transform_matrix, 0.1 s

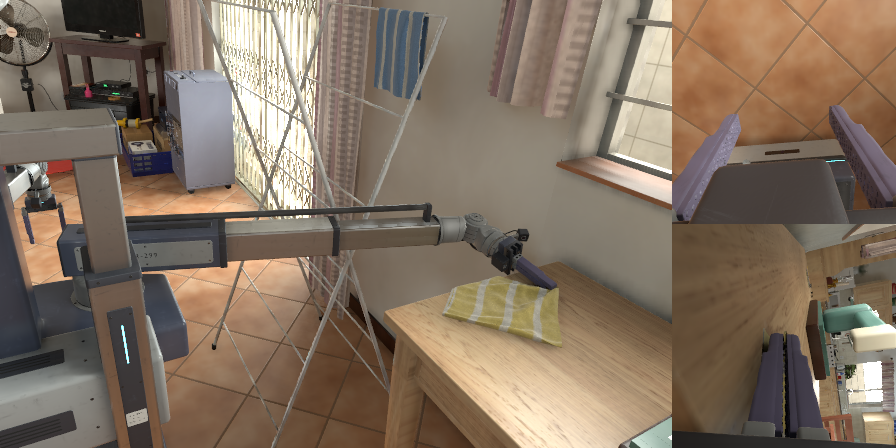R -417 -1019 778, -99 -6 -15, -16 30 94, 2. L 654 -42 577, 0 0 -100, 0 -100 0, 80. Camera -990 -148 1343, 78 -45 -43, -47 -88 5
right matrix: 0.016 -0.161 -0.987 -0.417 -0.953 0.298 -0.064 -1.019 0.304 0.941 -0.149 0.778; gripper: 0.002
left matrix: 1.000 -0.001 0.001 0.654 -0.001 -1.000 0.000 -0.042 0.001 0.000 -1.000 0.577; gripper: 0.080

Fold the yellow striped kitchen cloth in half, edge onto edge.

right matrix: 0.019 -0.151 -0.988 -0.417 -0.951 0.302 -0.064 -1.018 0.308 0.941 -0.138 0.780; gripper: 0.015
left matrix: 1.000 -0.001 0.000 0.654 -0.001 -1.000 -0.001 -0.042 0.000 0.001 -1.000 0.577
